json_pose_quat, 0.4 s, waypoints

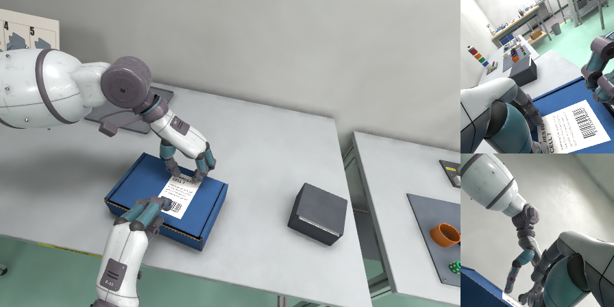R 625 -13 124, 89 12 -43, 41 14 90, 19, tips 21 38 153, 30 77 154, 6 77 154. L 761 8 97, -1 -4 -100, -31 95 -3, 31, tips 23 -31 153, 29 -83 154, 6 -83 154. Base. Camera 454 -207 599, 63 23 -74, 46 -88 13
{"right": {"position": [0.625, -0.013, 0.124], "rotation": [0.367, 0.530, 0.659, 0.387], "gripper": 0.019, "thumb": [0.021, 0.038, 0.153], "index": [0.030, 0.077, 0.154], "middle": [0.006, 0.077, 0.154]}, "left": {"position": [0.761, 0.008, 0.097], "rotation": [0.006, 0.155, -0.988, 0.018], "gripper": 0.031, "thumb": [0.023, -0.031, 0.153], "index": [0.029, -0.083, 0.154], "middle": [0.006, -0.083, 0.154]}, "base": [0.000, 0.000, 0.000]}

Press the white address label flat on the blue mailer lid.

{"right": {"position": [0.618, -0.017, 0.127], "rotation": [0.367, 0.531, 0.659, 0.386], "gripper": 0.021, "thumb": [0.021, 0.037, 0.153], "index": [0.030, 0.078, 0.154], "middle": [0.006, 0.078, 0.154]}, "left": {"position": [0.761, 0.008, 0.093], "rotation": [0.008, 0.154, -0.988, 0.018], "gripper": 0.030, "thumb": [0.022, -0.032, 0.153], "middle": [0.006, -0.083, 0.153]}, "base": [0.000, 0.000, -0.001]}
